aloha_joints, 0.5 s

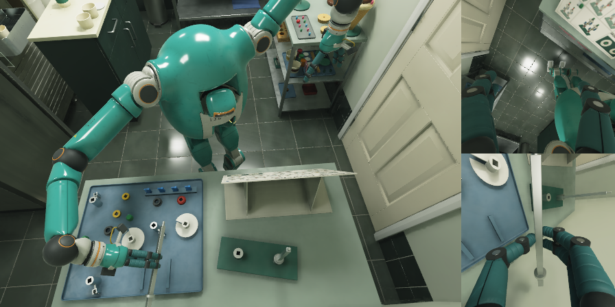R joints 27 77 -1 76 114 -78 -55, 497 -466 194, 43 60 -68, 46 51 73, 6, tips 0 -11 144, 12 12 146, -12 12 146. L joints 12 132 20 115 -43 89 -55, 300 321 360, 0 0 -100, 0 -100 0, 126, tips 0 75 145, 12 -74 147, -12 -74 147. Torso joints 480. Base. Camera 703 -310 939, -44 26 -86, 55 84 -3
[0.209, 2.303, 0.341, 2.015, -0.757, 1.547, -0.963, 1.00, 0.000, 0.075, 0.145, 0.012, -0.074, 0.147, -0.012, -0.074, 0.147, 0.469, 1.338, -0.013, 1.325, 1.996, -1.365, -0.967, 0.04, 0.000, -0.011, 0.144, 0.012, 0.012, 0.146, -0.012, 0.012, 0.146, 0.480, 0.000, 0.000, 0.000]

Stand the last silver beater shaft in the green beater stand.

[0.199, 2.307, 0.341, 2.014, -0.757, 1.541, -0.967, 1.00, 0.000, 0.075, 0.145, 0.012, -0.074, 0.147, -0.012, -0.074, 0.147, 0.390, 1.315, 0.028, 1.385, 2.112, -1.249, -0.682, 0.00, 0.000, 0.015, 0.129, 0.012, -0.011, 0.135, -0.012, -0.011, 0.134, 0.481, 0.000, 0.000, 0.000]
